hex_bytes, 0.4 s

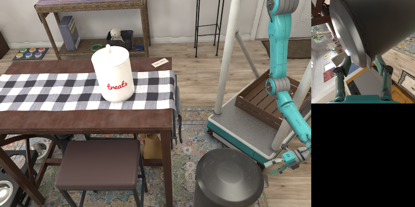R 505 1154 661, -84 53 -14, 55 82 -17, 62. Camera 1815, -5 70 71, 100 7 0

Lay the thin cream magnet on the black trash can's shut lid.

ACE4B78396A7954DAB5A7
